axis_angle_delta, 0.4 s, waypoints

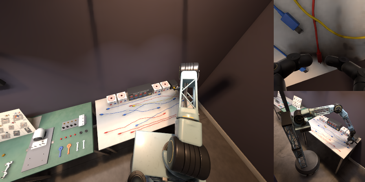R 795 -304 926, 0 -18 -98, 99 -14 3, 24, tips 0 -26 158, 30 125 157, 0 21 160, -30 125 157. Base. Head 6 53. Camera 14 210 1992, 60 6 -80, 10 -100 0

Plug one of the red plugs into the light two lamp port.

position: 0.0 0.0 -1.0; rotation: -0.70 -0.71 -0.04 0.1; gripper: 1.4; thumb: 0.0 0.4 -0.1; index: 0.0 -0.2 0.2; middle: 0.0 -0.4 -0.2; ring: 0.0 -0.2 0.2
base: 0.0 0.0 0.0
